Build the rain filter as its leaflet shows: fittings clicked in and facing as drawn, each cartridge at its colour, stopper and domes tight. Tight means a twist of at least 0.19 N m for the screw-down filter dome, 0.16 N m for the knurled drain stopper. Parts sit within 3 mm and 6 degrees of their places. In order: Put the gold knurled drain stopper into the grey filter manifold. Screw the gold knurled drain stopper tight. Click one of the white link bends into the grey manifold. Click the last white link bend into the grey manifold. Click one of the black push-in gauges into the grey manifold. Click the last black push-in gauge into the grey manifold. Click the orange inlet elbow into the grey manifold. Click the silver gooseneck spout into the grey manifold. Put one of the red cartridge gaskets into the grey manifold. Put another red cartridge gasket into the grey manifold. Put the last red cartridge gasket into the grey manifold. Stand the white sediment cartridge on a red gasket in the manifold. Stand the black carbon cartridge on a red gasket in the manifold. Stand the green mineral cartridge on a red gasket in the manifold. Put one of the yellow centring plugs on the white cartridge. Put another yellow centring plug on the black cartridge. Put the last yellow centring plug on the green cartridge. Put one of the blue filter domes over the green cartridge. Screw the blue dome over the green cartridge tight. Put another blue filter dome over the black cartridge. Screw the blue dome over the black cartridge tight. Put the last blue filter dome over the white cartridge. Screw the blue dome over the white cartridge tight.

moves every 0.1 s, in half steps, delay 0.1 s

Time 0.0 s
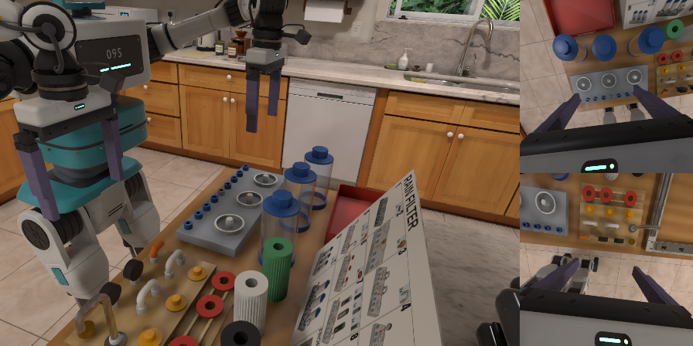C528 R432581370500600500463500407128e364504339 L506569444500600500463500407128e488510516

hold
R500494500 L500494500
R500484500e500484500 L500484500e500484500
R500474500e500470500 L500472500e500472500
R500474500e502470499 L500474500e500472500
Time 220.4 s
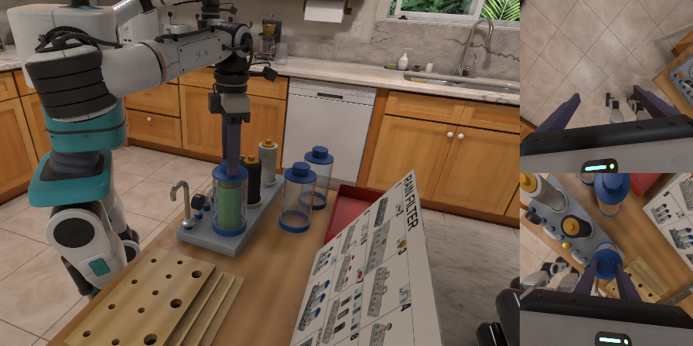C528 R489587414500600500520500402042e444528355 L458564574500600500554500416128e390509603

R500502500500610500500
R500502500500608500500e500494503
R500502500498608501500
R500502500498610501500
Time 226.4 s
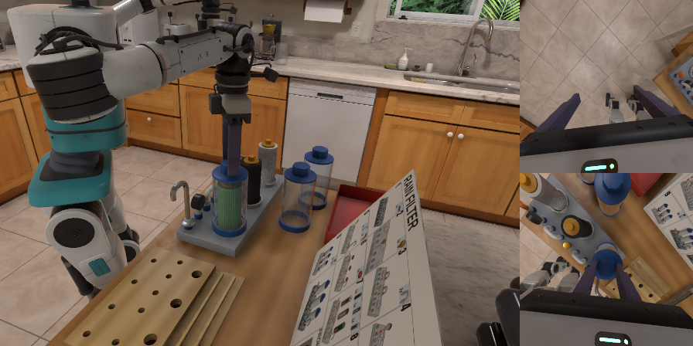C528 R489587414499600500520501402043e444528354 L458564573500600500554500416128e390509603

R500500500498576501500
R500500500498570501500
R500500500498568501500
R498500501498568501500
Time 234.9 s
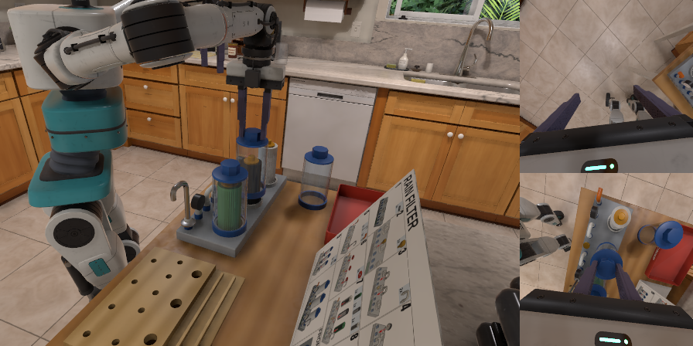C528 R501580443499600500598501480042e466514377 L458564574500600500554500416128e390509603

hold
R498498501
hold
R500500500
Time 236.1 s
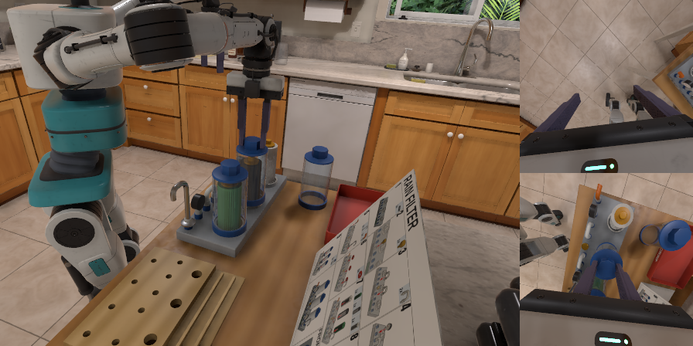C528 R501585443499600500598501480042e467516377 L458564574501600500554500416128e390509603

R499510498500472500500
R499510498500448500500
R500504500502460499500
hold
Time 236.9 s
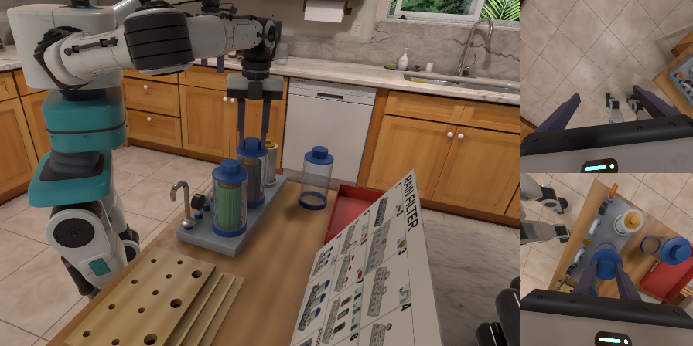C528 R501585443500600500600500500043e467517376 L458564574500600500554500416128e390509603

R500504500498596501500
R500504500498600501500
R500504500498600501500e500492503
R500504500498600501500
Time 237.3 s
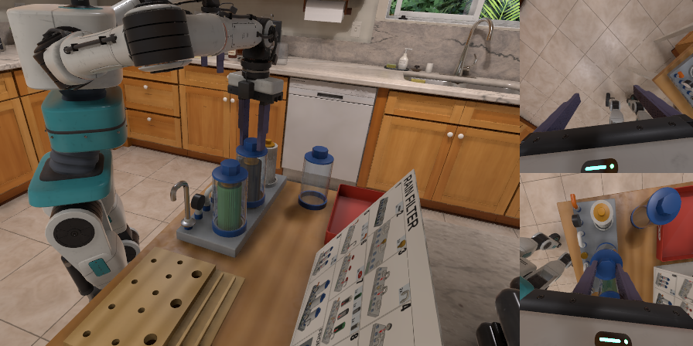C528 R501585443500600500576500435043e466516376 L458564573500600500554500416128e390509603

R498502501498600501500
R498502501498600501500e500492503
R498502501498600501500
R500502500498600501500
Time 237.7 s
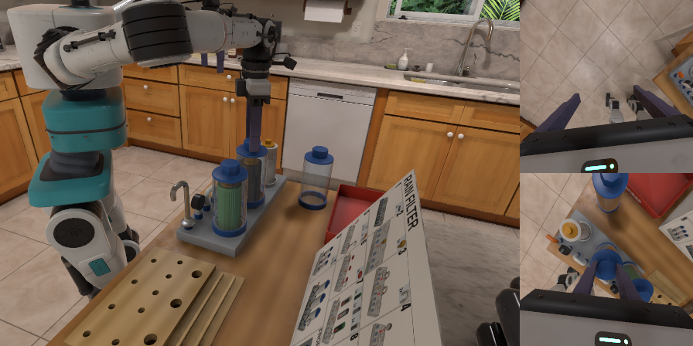C528 R501586443500600500511500401043e466515377 L458564573500600500554500416128e390509603

R500502500500598503500e498492501
R500502500500598503500
R501502502498600501500
R501502502498600501500e501488507
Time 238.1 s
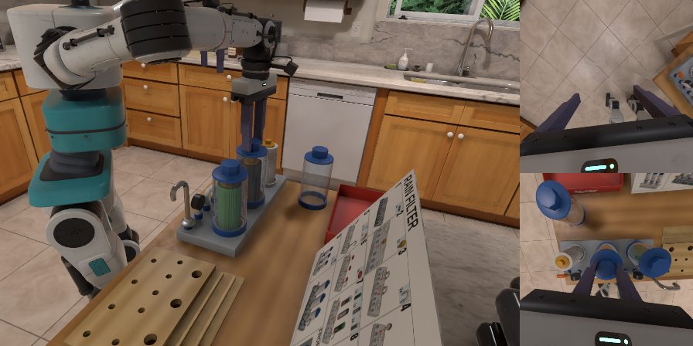C528 R501586443500600500440500420043e466513377 L458564573500600500554500416128e390509603

R501502502498598501500
R501502502498598501500
R501502502498598501500e500488506
R501502502498592501500
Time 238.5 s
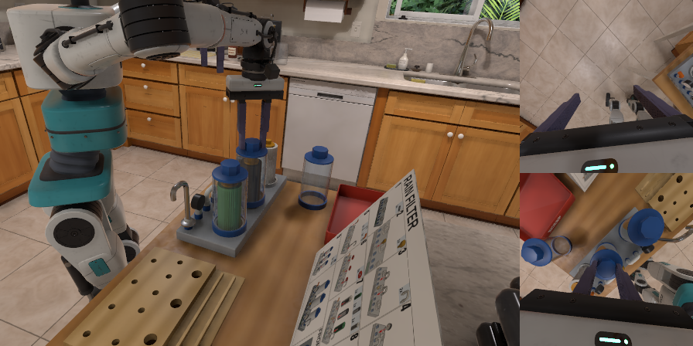C528 R501586443500600500402500482043e465512377 L458564573500600500554500416128e390509603

R501500502498558501500
hold
hold
R501500502501500502500
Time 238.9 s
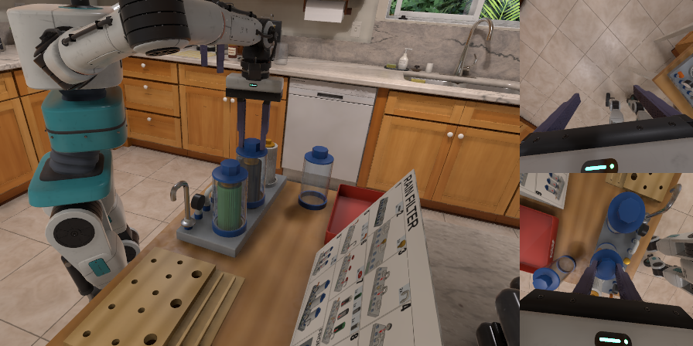C528 R501586443500600500401500517043e465510378 L458564573500600500554500416128e390509603

hold
hold
R501502502501500502515
hold
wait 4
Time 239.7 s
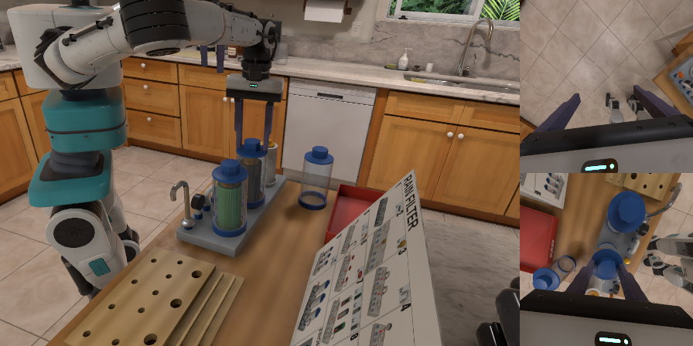C528 R501586443500600500401500517058e465510378 L458564574500600500554500416128e390509603

hold
hold
R500500500500454500500
R500500500500408500500
R500500500500392500500e502506499
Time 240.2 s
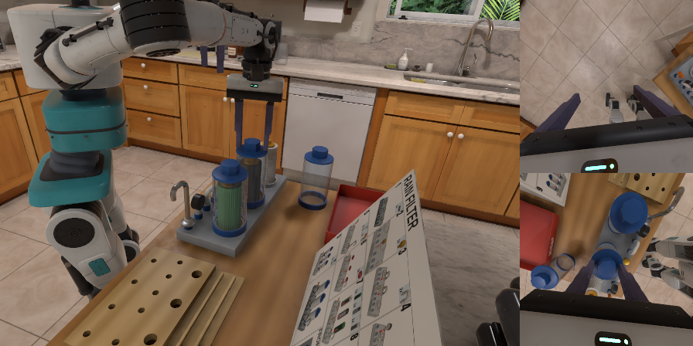C528 R501586443499600500400499503058e465511377 L458564574500600500554500416128e390509603

R500500500500392500500
R498500501500392500500
R499500498500392500500e500506497
R500500500500392500500
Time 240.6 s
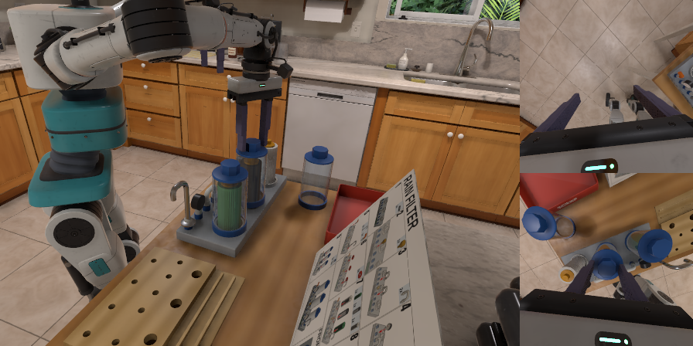C528 R501586443499600500429500429058e466513377 L458564574500600500554500416128e390509603

R500500500500392500500
R500500500500394500500e502506499
R500500500500394500500
R500500500500392500500
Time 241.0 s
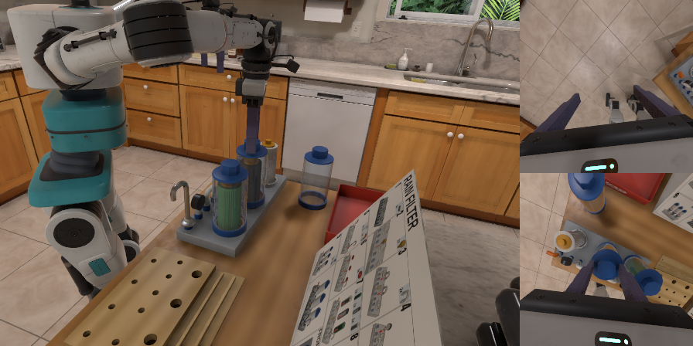C528 R501586443500600500503500400058e466514377 L458564574500600500554500416128e390509603

R500500500501392502500e500506497
R500500500501392502500
R500500500500392500500
R500500500502392499500e500502500
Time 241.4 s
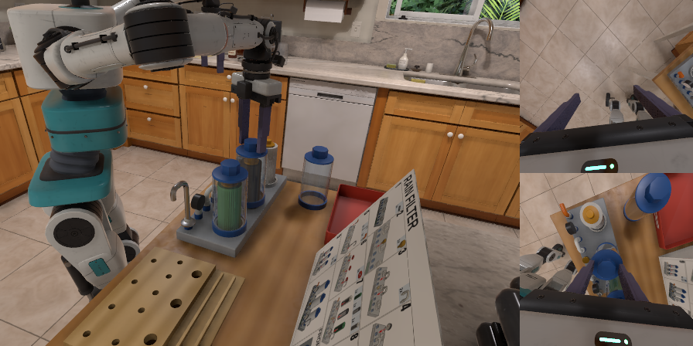C528 R501586443499600500581501441058e467517377 L458564573500600500554500416128e390509603

R500500500502392499500
R500498500500392500500
R500500500500392500500
R500500500502392499500e500502500
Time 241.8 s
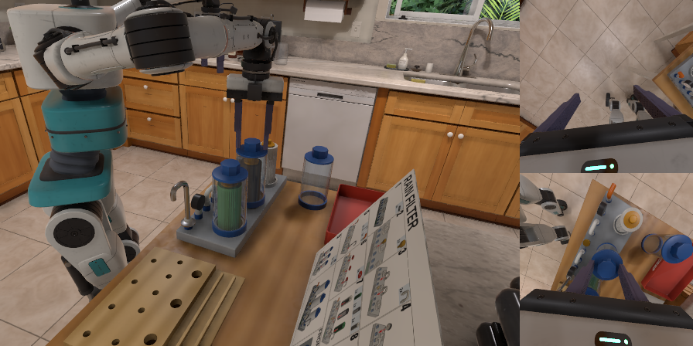C528 R501586443499600500600501509058e467517376 L458564573500600500554500416128e390509603

R499500498502392499500
R500500500500392500500
R502500499500392500500
R500500500500392500500e500500500
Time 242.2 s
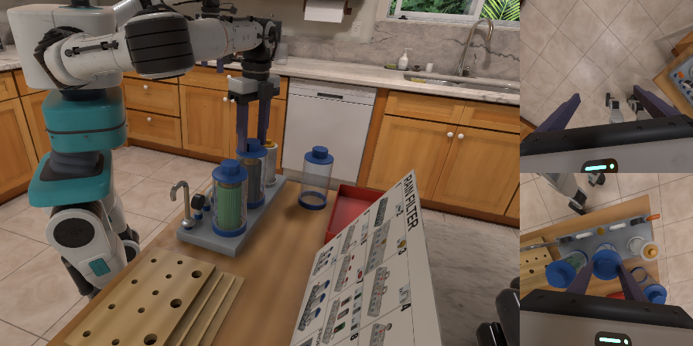C528 R501586443499600500561500579058e467519376 L458564573500600500554500416128e390509603

R500500500502394499500
R501500502502394499500
R500500500500392500500
R500500500500392500500e501500502
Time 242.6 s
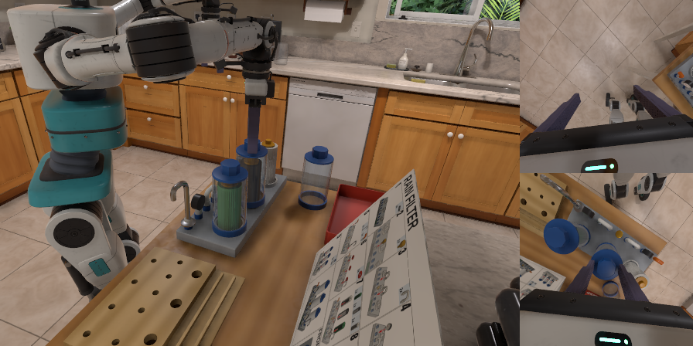C528 R501586443500600500485500599058e467520376 L458564574500600500554500416128e390509603

R500500500500400500500
R500500500500438500500
R500500500501478502500
hold
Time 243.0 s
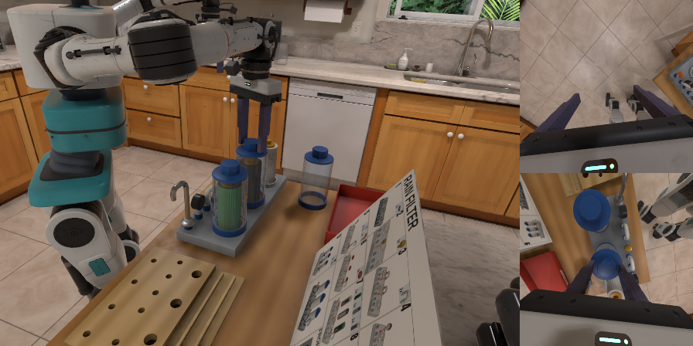C528 R501586443500600500426500567058e468521376 L458564574500600500554500416128e390509603

R500500500500500500500
R500500500500500500460
R500500500500500500460
R500500500500500500460
